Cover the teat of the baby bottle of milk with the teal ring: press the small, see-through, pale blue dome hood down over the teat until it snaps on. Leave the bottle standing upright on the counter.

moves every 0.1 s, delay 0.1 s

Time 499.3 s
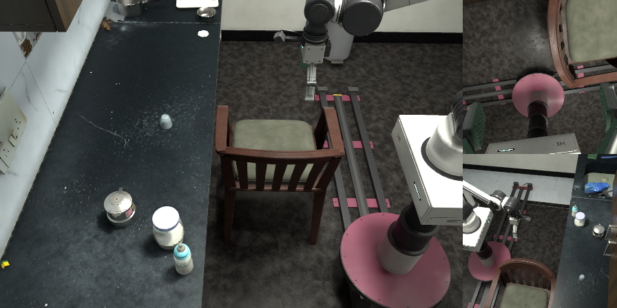C549 R555691482500600500502500600126e670585455

hold
R495503502
R486508505500501501500
R473514510500502502500
R461521514500502503500
R452525517500502504500
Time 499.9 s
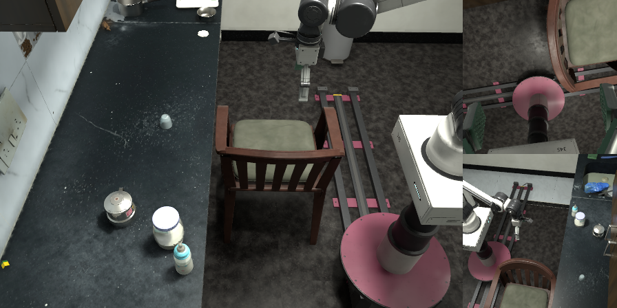C549 R550693484499600500503500600126e666585456

R445528519501502504500
R441530520501503505500
R440532520501503505492
R439534521501503505500
R439534521501503505485
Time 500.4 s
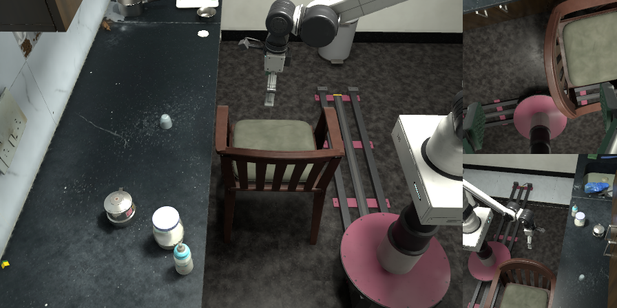C549 R527706492493600501507500600123e643589462

R439534522501503505500
R439533522501503506492
R440533522501503506500
R439534521500504506491
R439534520500504506500
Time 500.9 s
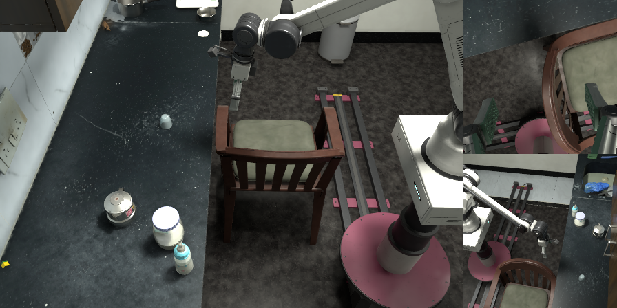C549 R501720501486599502511499599101e619600469

R438533519501503506492
R438532519501503505500
R437531520501503505492
R437531521501503505500
R437531521501502505496
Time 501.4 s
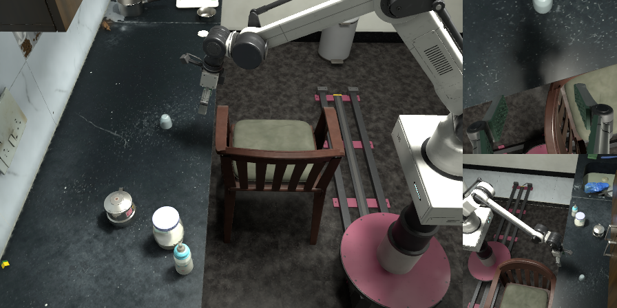C549 R475734509480598504516500599082e598617476

R438531521501502504500
R438532521500502504500
R443530520
R449527518
R459522514
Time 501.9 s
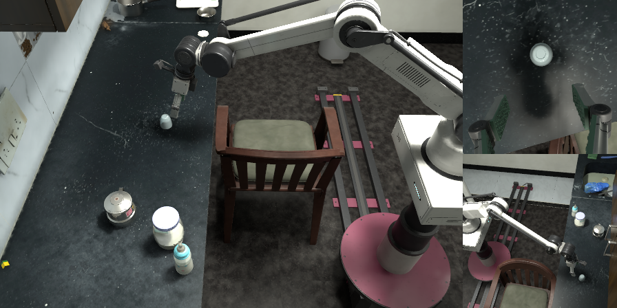C549 R450747518476597504519500598079e581641481

R469517511
R480510507
hold
hold
hold
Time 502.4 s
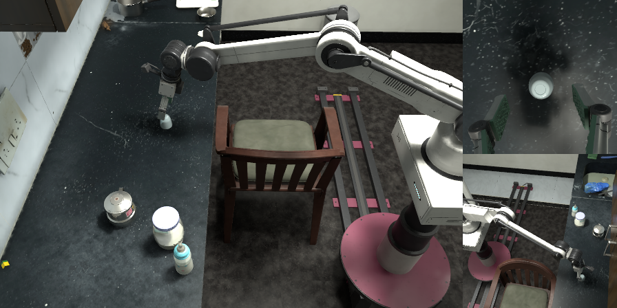C549 R439752522475597504519500598079e573660484

hold
R500508500
R500516500
R499527501
R499533502
R498533502
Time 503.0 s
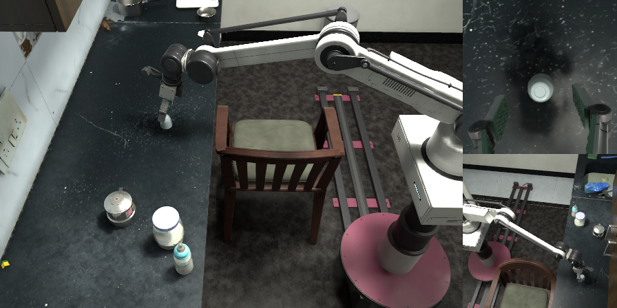C549 R439757522475597505519500598079e572662484

R498529501
R498521500
R498514500500500500460
R499508500500500500460
R499505501500500500460
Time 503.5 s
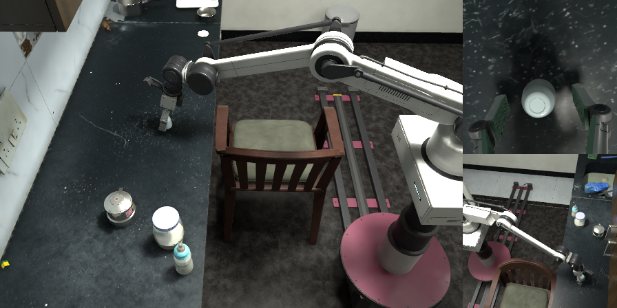C549 R439768522475597505519500598076e570669485

R500502501500500500460
R500501500500500500460
R500500500500500500490
R500500500500500500490
R500500500500500500490
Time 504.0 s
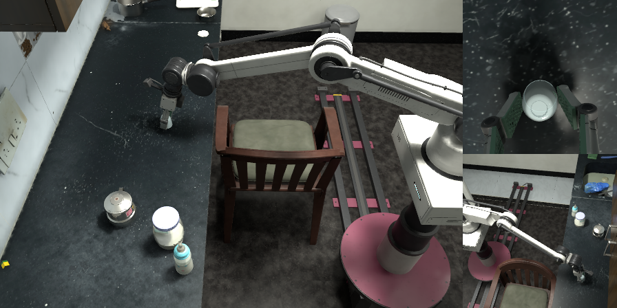C549 R438769522475597505519500598045e570671485

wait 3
R500492499
R500482496
R502471487
R505464476
R508461462
R510461451501500501500
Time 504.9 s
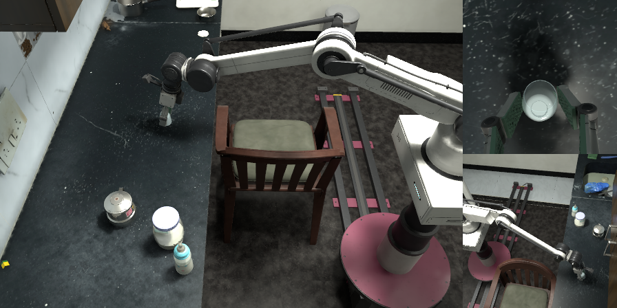C549 R439761519475597504519500598045e571664483

R510462445501501501500
R510462443501501502500
R511461442500501502500
R511461441500501503500
R513463441500501503500
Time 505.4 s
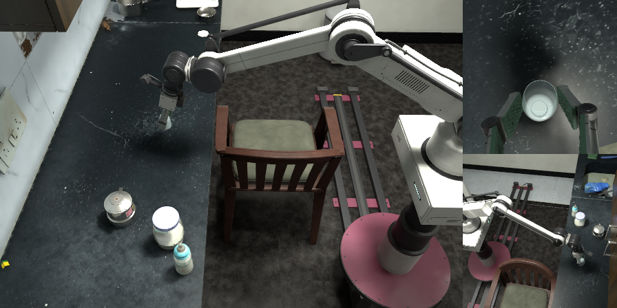C549 R443745497472596506520500598045e577643472

R513466441501501503500
R513471440501501503500
R513476438501501503500
R513482436500501504500
R513487434500501504500
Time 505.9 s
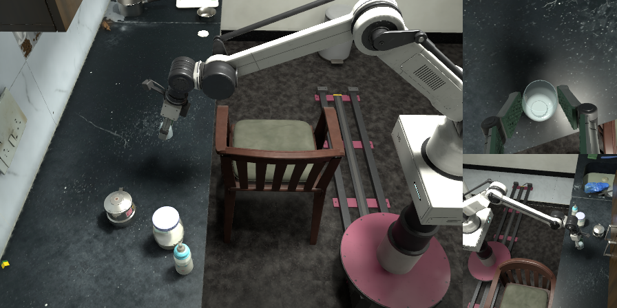C549 R448731472468595508521499598045e586628460

R514492432500501504500
R514495432501501503500
R515498432501501503500
R515498434501500504500
R514499433500500504500
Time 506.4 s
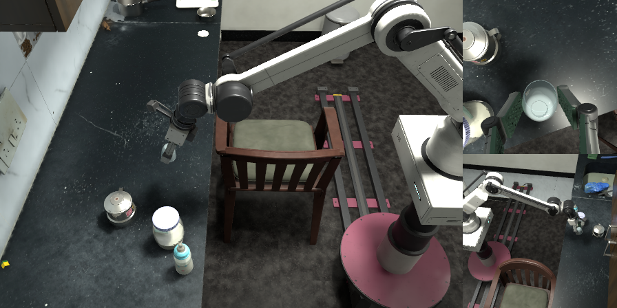C549 R454727444463593509523499597045e592621448

R514499433500501504500
R513499432500501503500
R513499431501501503500
R513500431501501503500
R514500431501501503500
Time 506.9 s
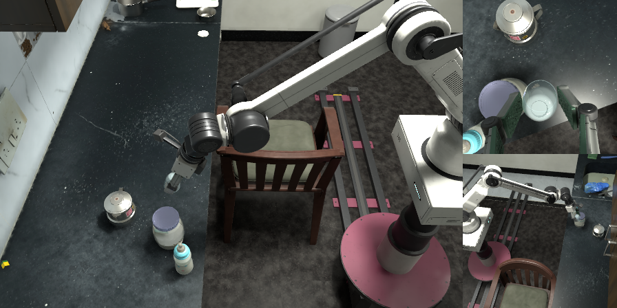C549 R460727416458590510524500597045e596618436

R514501431500501503500
R514502432
R512506439500500502500
R510509448
R507511463
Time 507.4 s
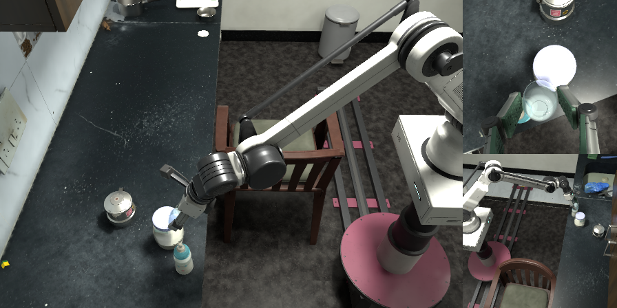C549 R465728388455589512525500597045e599620424

R505510475
R503507486
R502504494
hold
hold
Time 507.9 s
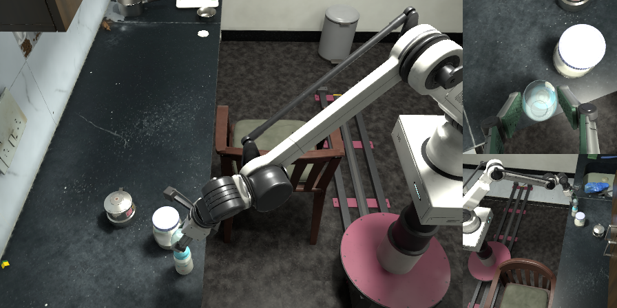C549 R467731377455588512525500597045e598623418

hold
hold
R501509499501500500500
R503517499502500500500
R503523499
R502523500502501499500
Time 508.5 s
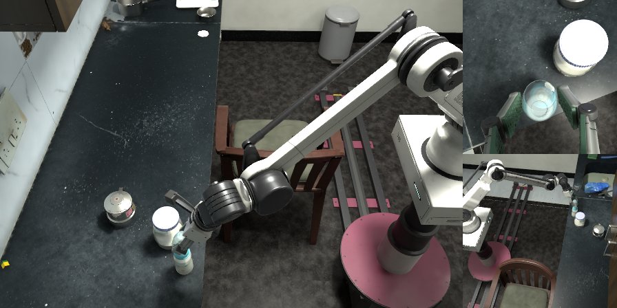C549 R468735377454588513525499597045e597624418

R502520501
R501515500
R500510501
R498506501
R497504501
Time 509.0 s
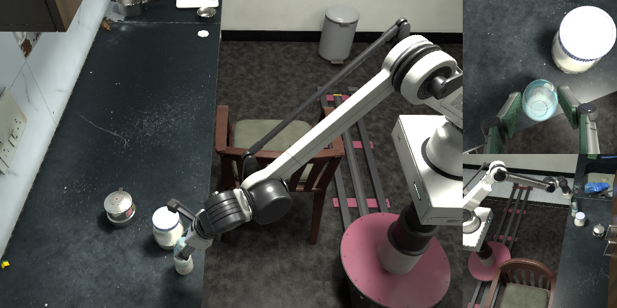C549 R468742377455588514526498597045e595627416

R496503501
R497503500499500499500
R498504500499500497500
R498503500498500493500
R499503500497499489500
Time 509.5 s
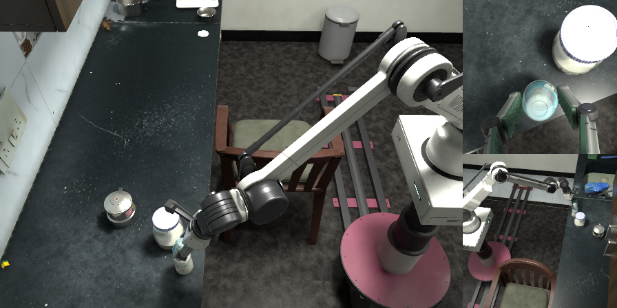C549 R467743377457589514526498597045e594629416

R498504500496500486500
R499505501496500485500
R499507501497500489500
R500508501498500493500
R500507500
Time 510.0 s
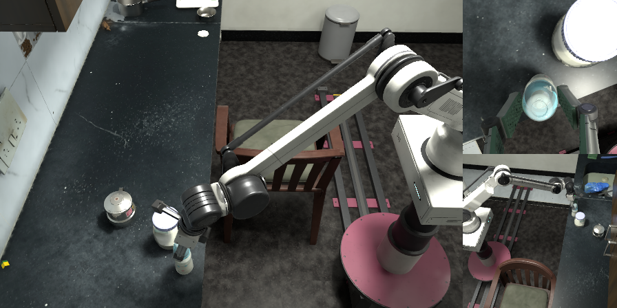C549 R467745377474596509525498597045e589634417

R500506500
hold
R500504500
R500502500
R500499500
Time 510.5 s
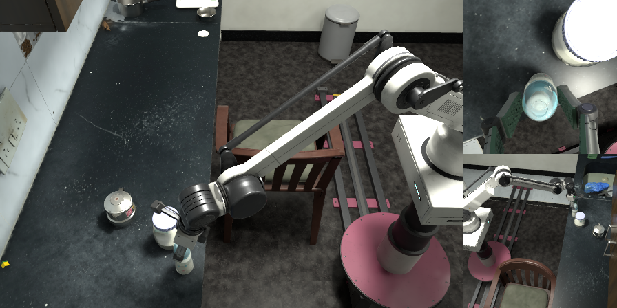C549 R467746377475596508525498597045e588635417

R500497500
R500496500
hold
R500497500
hold
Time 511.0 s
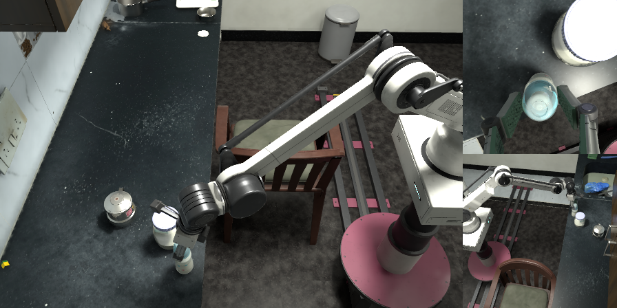C549 R467745377475597509526498597045e588635418

hold
hold
hold
R500502500
R500504500
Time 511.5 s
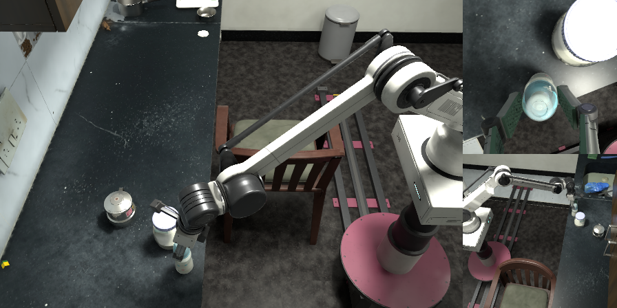C549 R467744377475596509526498597045e588635418

R500505500
R499503500500500500524
hold
hold
hold
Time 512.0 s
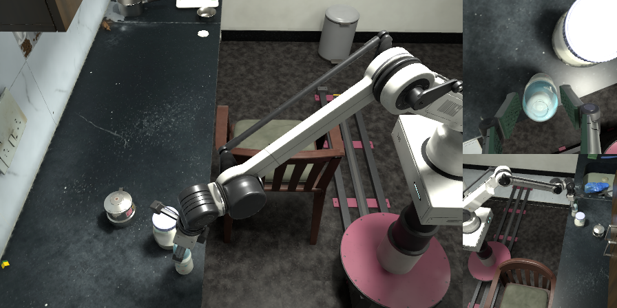C549 R466746377475596509526498597058e588636417

hold
hold
R501499500
R502492500
R504482500
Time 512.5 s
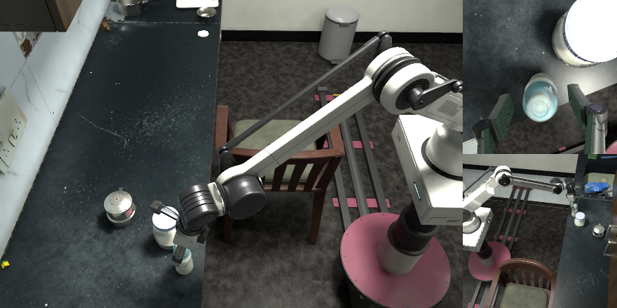C549 R467746377475596509526498597070e588636417

R507471499
R512463499500500500506
R519459502
R527459505500500500517
R532464508
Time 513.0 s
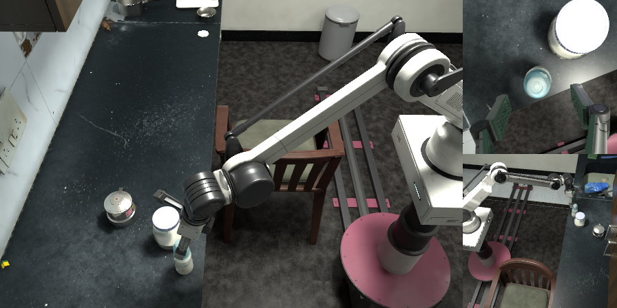C549 R471733377475596509526498597077e593628419

R533471508500500500519
R529479507
R523485506
R514491504
hold
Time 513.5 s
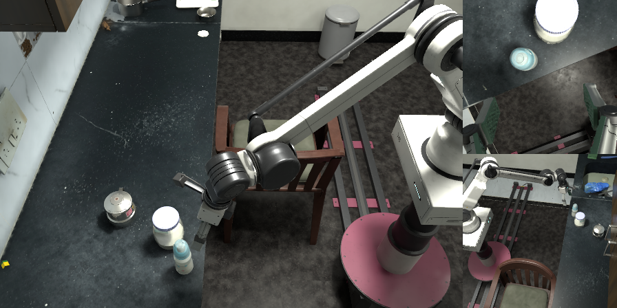C549 R483722380475596508526498597101e604615423

hold
hold
hold
hold
hold
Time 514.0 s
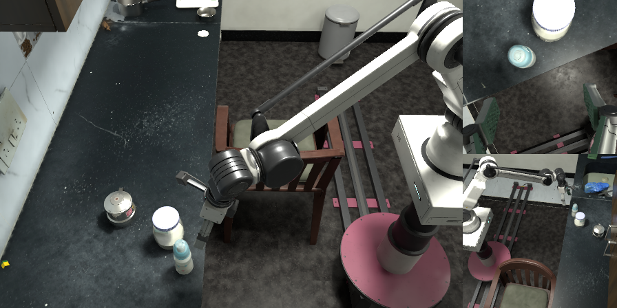C549 R484721381475596509526498597101e606614423

hold
hold
hold
hold
hold
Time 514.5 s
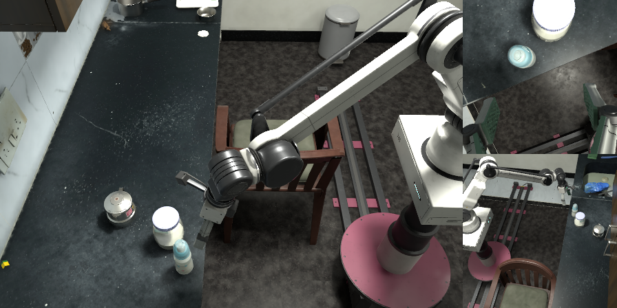C549 R484721381475596509526498597101e606614423

done
